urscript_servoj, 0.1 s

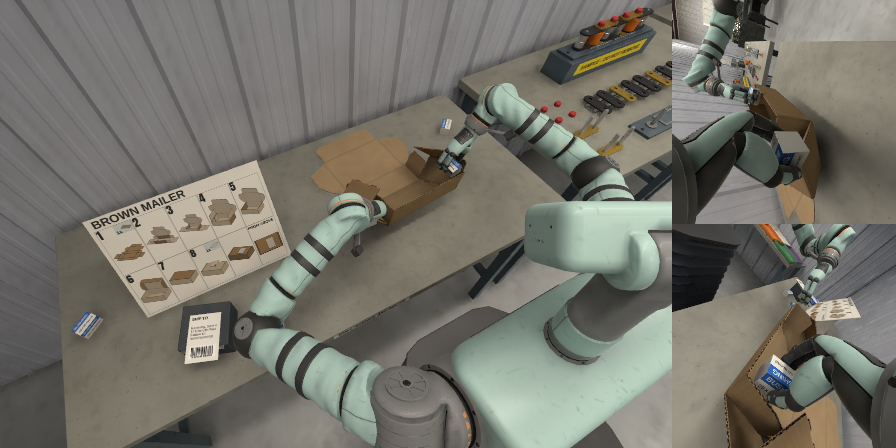R joints 60 59 -32 81 138 -107 -27, 535 -258 179, 2 0 -100, 0 100 0, 28, tips 8 18 104, 18 58 105, 3 60 106. L joints 62 46 -44 116 86 -76 -5, 496 41 177, 48 0 -88, 0 100 0, 27, tips 9 -18 104, 19 -57 105, 4 -58 105. Torso joints 232. Base. Camera 75 335 896, 50 -24 -83, -46 -89 -2
servoj([1.0501, 1.0295, -0.5513, 1.4071, 2.4155, -1.8603, -0.4781]) # right
rq_move(167) # right
set_thumb([0.008, 0.018, 0.104]) # right
set_index([0.018, 0.058, 0.105]) # right
set_middle([0.003, 0.060, 0.106]) # right
servoj([1.0887, 0.8055, -0.7647, 2.0164, 1.4933, -1.3318, -0.0860]) # left
rq_move(169) # left
set_thumb([0.009, -0.018, 0.104]) # left
set_index([0.019, -0.057, 0.105]) # left
set_middle([0.004, -0.058, 0.105]) # left
set_torso([0.232])
set_base([0.000, 0.000, 0.0000])

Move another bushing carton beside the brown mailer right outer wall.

servoj([0.9609, 1.1369, -0.5024, 1.4256, 2.5018, -1.9004, -0.5414]) # right
rq_move(214) # right
set_thumb([0.013, 0.045, 0.095]) # right
set_index([0.017, 0.040, 0.100]) # right
set_middle([0.004, 0.049, 0.102]) # right
servoj([0.9829, 0.8973, -0.6966, 2.0716, 1.5357, -1.3101, -0.1700]) # left
rq_move(217) # left
set_thumb([0.013, -0.046, 0.095]) # left
set_index([0.017, -0.041, 0.100]) # left
set_middle([0.003, -0.048, 0.102]) # left
set_torso([0.234])
set_base([0.000, 0.000, -0.0002])
